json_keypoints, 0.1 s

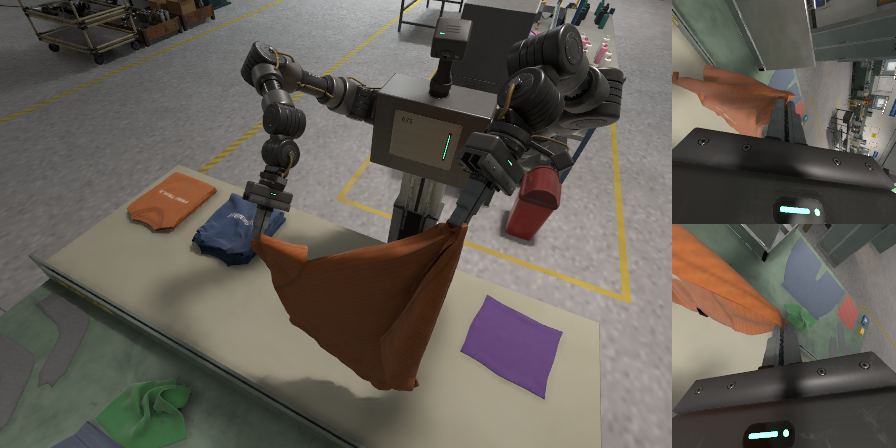R 701 -250 1363, 72 6 -69, 59 -57 57, 3. L 714 186 1629, 74 -17 -65, 49 -53 69, 2. Base. Camera 1150 183 2016, -63 -30 -72, -45 89 2
{"right": {"points": [614.6, -257.1, 1445.9, 694.1, -243.4, 1356.3, 707.5, -256.3, 1369.1]}, "left": {"points": [624.9, 206.9, 1707.2, 719.3, 180.5, 1637.1, 708.4, 192.4, 1621.5]}, "base": [0.0, 0.0, 0.000]}

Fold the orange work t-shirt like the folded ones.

{"right": {"points": [620.4, -256.2, 1482.0, 699.1, -245.5, 1391.3, 713.8, -258.1, 1405.8]}, "left": {"points": [629.0, 219.0, 1706.7, 723.9, 194.1, 1636.8, 712.7, 204.1, 1621.3]}}
